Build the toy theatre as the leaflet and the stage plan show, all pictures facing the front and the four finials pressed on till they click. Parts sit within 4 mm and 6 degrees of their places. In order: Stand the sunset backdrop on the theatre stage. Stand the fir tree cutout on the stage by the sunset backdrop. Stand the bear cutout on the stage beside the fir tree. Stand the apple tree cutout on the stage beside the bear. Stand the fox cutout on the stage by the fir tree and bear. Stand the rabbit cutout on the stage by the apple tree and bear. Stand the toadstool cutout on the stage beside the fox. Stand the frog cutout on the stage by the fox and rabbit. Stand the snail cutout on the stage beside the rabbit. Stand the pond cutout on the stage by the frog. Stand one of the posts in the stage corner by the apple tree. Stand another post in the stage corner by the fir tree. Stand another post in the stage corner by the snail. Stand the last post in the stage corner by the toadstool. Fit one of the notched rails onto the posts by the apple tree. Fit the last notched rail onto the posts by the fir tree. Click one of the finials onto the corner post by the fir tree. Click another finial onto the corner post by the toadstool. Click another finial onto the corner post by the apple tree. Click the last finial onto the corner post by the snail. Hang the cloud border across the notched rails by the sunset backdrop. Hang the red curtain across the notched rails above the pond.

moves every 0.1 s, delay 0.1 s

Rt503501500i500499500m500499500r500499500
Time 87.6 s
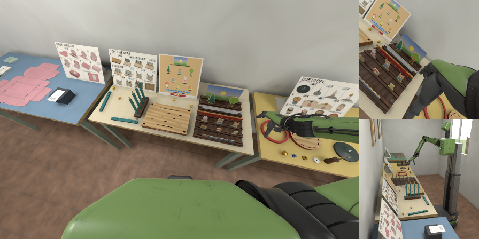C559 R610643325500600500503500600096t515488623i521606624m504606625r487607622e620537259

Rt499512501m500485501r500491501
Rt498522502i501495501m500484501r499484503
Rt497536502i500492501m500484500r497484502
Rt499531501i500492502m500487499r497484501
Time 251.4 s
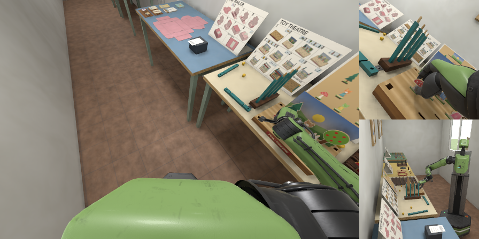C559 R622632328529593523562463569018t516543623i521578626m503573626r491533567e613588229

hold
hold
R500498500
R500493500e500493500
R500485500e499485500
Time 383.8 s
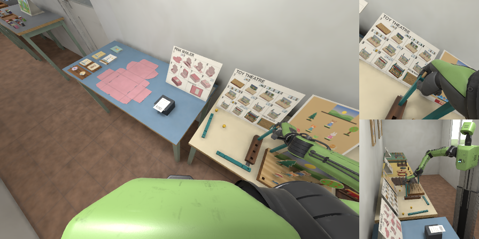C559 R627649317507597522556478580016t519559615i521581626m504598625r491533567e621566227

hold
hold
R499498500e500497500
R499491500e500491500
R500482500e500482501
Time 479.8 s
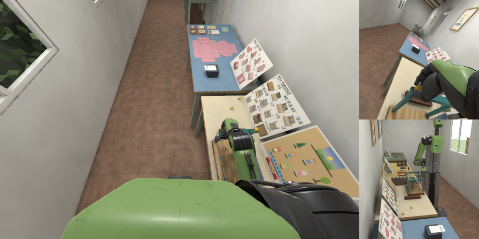C559 R560650322504599516523484596013t516533624i523558625m505563625r490543556e564627221

Rt501524490i498491496m500483492
hold
Ri498492497
hold
hold
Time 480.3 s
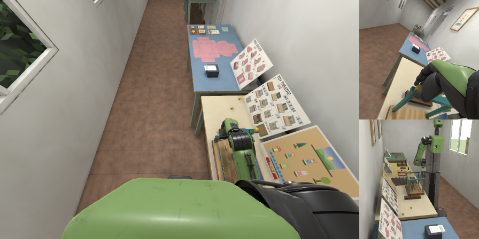C559 R559650322504599515523484596012t516534623i523557624m505564625r490543556e564627221

hold
hold
R500500500
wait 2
Rt500523491m500482491
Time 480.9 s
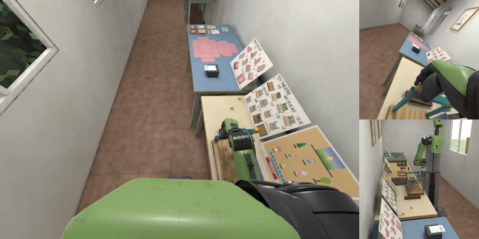C559 R559650322504599515523484596012t516534623i523557625m505564625r490543556e563627221

Rt499519493i499494498m500485493
Rt500507498i500498499m500494498
Rt500499500i500501500m500501500
Rt500498500i500502500m500502500
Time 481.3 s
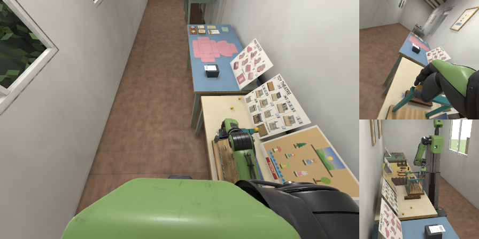C559 R559650322504599515523484596013t516533624i524558625m505564626r490543556e563627221

Rt500497500i500503500m500503500
Rt500496500i500504500m500503500
Rt500493500i500509500m500506499r500498504
Ri500508501m500503500r500497506
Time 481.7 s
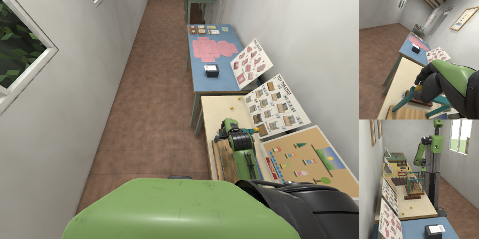C559 R559650322504599515523484596021t516529624i524561625m506568626r490543556e563627221

Rt500496501i500507501r500497507
Rm501499500r500499506
hold
hold
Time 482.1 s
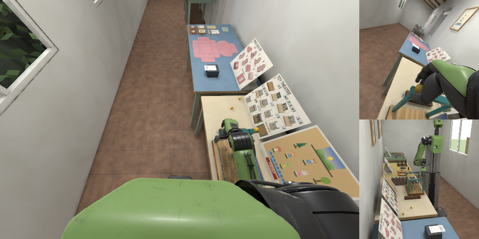C559 R559650322504599515523484596031t515524624i524569626m506570625r490540564e564627221

R500498500r500500501
R500492500e500492500
R500485501e500484500
R500481501e499480500
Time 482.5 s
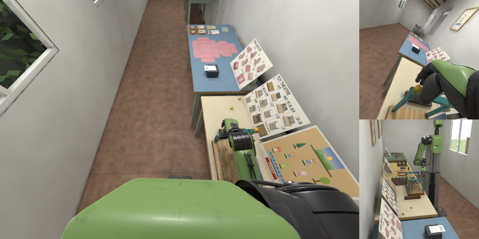C559 R559650322504599515523484596031t515524625i524570626m507570625r490540566e564628221

R500485500e500484499
hold
hold
R500500500
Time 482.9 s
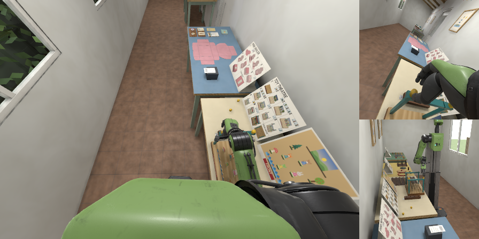C559 R560651322504599515523484596031t515524625i524570626m507570625r490540566e564627221

hold
hold
R499495500t500498500i500502500m500501500
R500492500500501500500
R500491500
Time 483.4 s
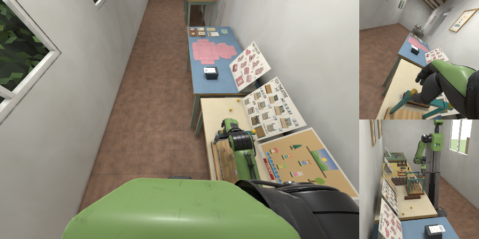C559 R559650322504599515523484596032t515524625i524570626m507570625r490540566e564627222

R500492500
R500494500
R500496500
hold
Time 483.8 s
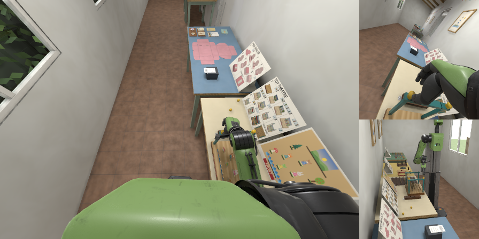C559 R559646322504599515524484596034t515522625i524572626m507571625r490540566e564627223

R500498500
R500499500500500500500
hold
hold
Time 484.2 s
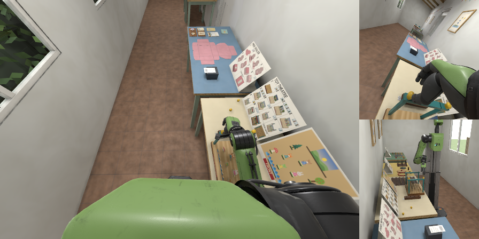C559 R560646322505599515524484596034t515522625i524572626m507571625r490540566e564627223

B500500504
B500500513
B500500520
B500500518
B502500508
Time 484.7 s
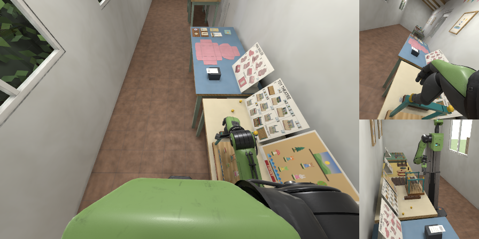C559 R559646322504599515524484596034t515522625i524572626m507571625r490540566e564627223

B508500501
B517500499
B527500499
B537500499
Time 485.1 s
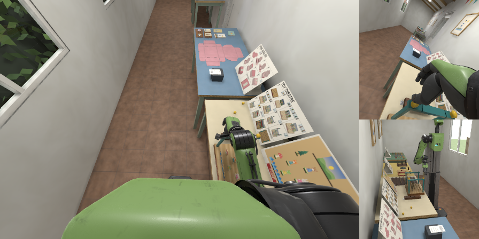C559 R560645323505599516524484596034t515522625i524572626m507571625r490540566e565627225

B545500500
B552500500
B558500500
B564500500
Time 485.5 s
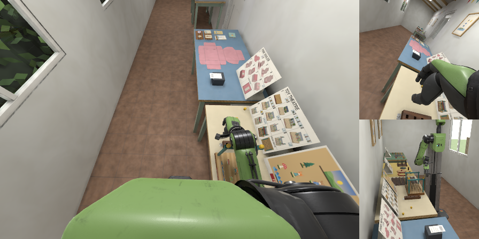C559 R560646322505599515524484596034t515522625i524572626m507571625r490540566e565627223

B568500500
B571500500
B573500500
B574500500
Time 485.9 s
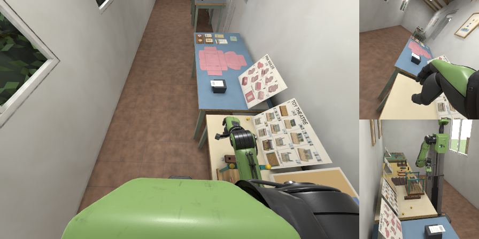C559 R560646322505599515524484596034t515522625i524572626m507571625r490540566e564627223

B572500500
B570500500
B566500500
B562500500
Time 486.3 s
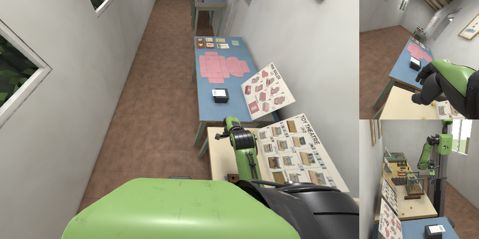C559 R560646322505599515524484596034t515522625i524572626m507571625r490540566e564627223

B556500500
B549500500
B541500500
B533500500
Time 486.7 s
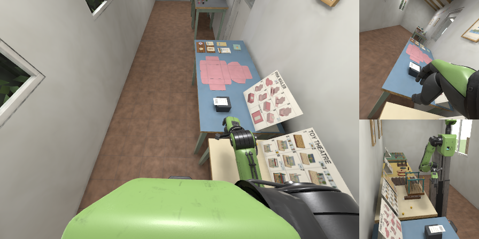C559 R560646322505599515524484596034t515522625i524572626m507571625r490540566e564627222

B524500500
B514500500
B505500498
B501500490
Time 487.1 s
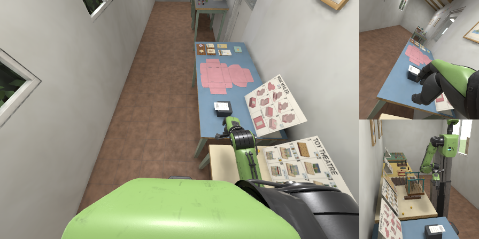C559 R559646322505599515524484596034t515522625i524572626m507571625r490540566e564627222

B500500482
B500500480
hold
hold
